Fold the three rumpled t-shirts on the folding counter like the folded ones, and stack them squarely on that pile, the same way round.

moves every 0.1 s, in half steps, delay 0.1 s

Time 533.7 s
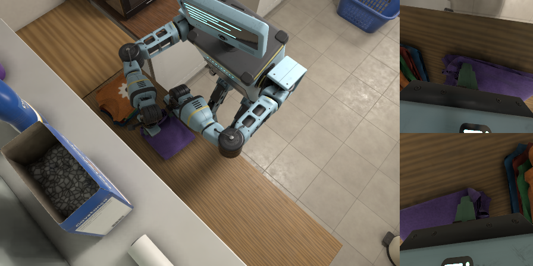C568 R441802377475597502436482575000e428751447 L469803401475597502562518424000e535744341

R473500533498500496500 L472498534498500496500
R483486520496500495500 L483488520497500498500
R493472507495500497514 L493474507495500497514
R503462499495500497507e495476508 L501464498495500497507
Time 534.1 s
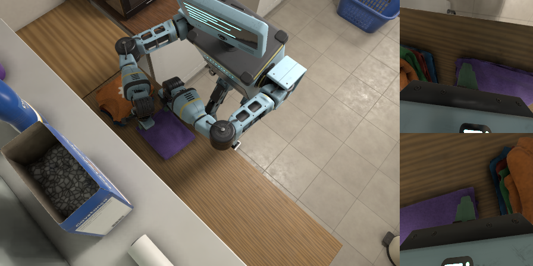C568 R435800382478598499436486575000e423751455 L464801407478597499563514424000e527744348

R506458494496500495504 L507460493495502497500
R511458486 L511460486495500497500
R517464480497500498505 L517464480498500496506
R518470478 L518470478499500497500e517476484
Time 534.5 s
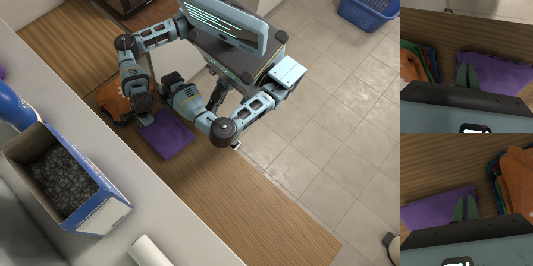C568 R437792380480598496435490575010e423746456 L466793405480598496563510423004e527738349

R516480482498500499500 L516480482498500499500
R509490489 L508490491
L502498497
hold
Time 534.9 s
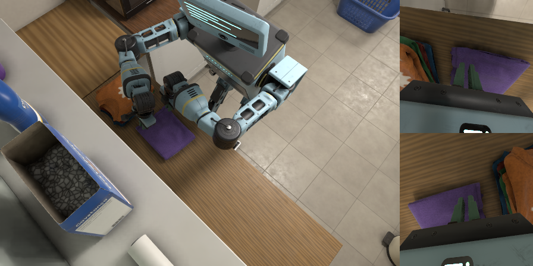C568 R440788377481598495435491576010e425744452 L468789402481598495563509423010e530735346

hold
hold
hold
R509502489500500500503 L511500490500500500503
R522502476502500501510 L522500476502498501510
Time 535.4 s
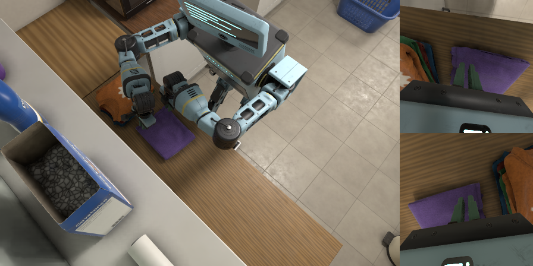C568 R440788377481598495435491576010e425744452 L468789401481598495563509423012e530735346

R536502461502498504500 L535500463503496502500
R544500452504498505506 L543500454504496505506
R549500448504498505500 L546500449504496505500
R547502447502498504507 L546500449504498505507
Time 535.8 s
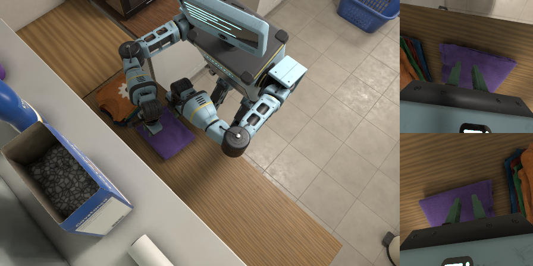C568 R448789369479598497435488575026e430744443 L476789393478598497565512425026e538736339

R546502449502498504500 L545500450502498504500e567500457
R546502449502500504507 L547502451503496502507
R544506448502500504500 L548506450503498502500
R544514448502500504507 L547512447503500502507
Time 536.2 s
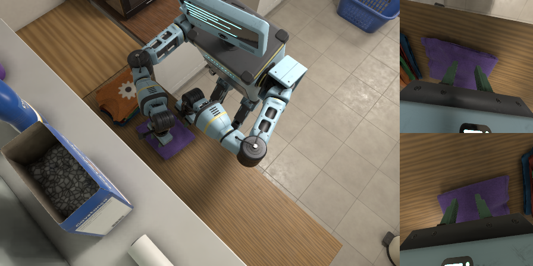C568 R458789358476597499435484574040e441743431 L487789383476597499566516426040e552737329

R544518448502500504500 L544518448503500502500
R545522450502498501503 L542522451503500502503
R536520461502498501500 L534520460
R522516472 L523516470
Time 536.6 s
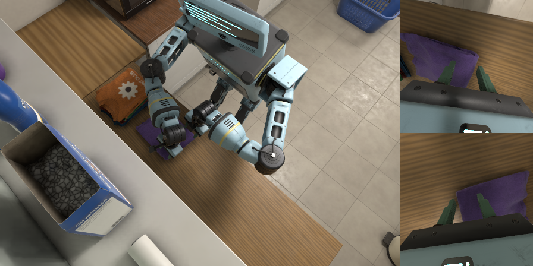C568 R468793347475597501434482573050e455744420 L496793372474596501565519427050e569741323

R511508486 L511510486
hold
R500500500
hold
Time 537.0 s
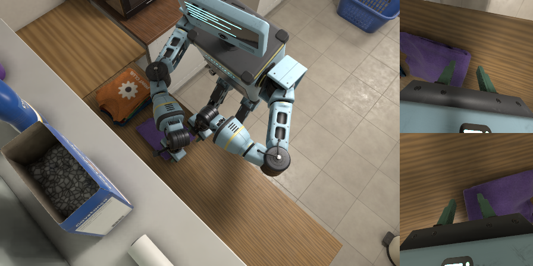C568 R470795344474597501434481573050e461745417 L499795369474597501565519427050e575743322

hold
hold
R497506501 L499506502
R497514501 L496514502e497500501
R496524502 L495522504
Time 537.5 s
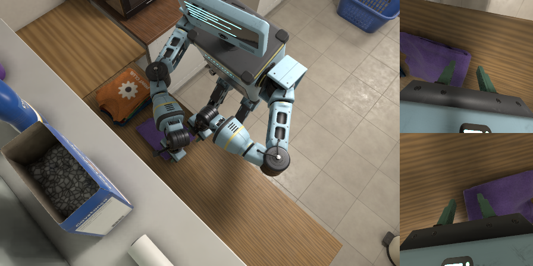C568 R470796344474597501434481573050e461745417 L498796369474597501565519427050e574743322

R495528504501502503500 L492526505
R493532507 L492530505501500503500
R496530507 L494530506
R495524504 L497526505
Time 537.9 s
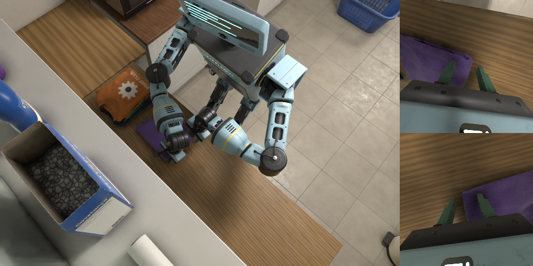C568 R469802345473596502435480574050e460748418 L497802370473596501565520427050e573745322

R498516503 L495518504
R499508502
L500502500
hold
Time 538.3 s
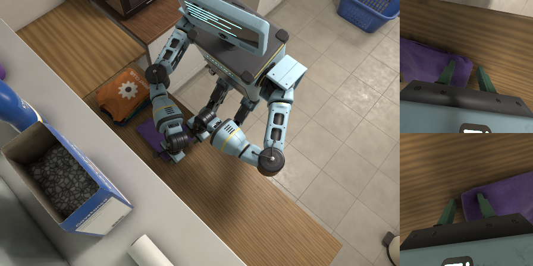C568 R469805346473596502435480574050e459750418 L496805371473596501565520427050e572748323

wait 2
R498502499 L500502500
R498504499 L498504499
R497506501 L497506501
R499506502
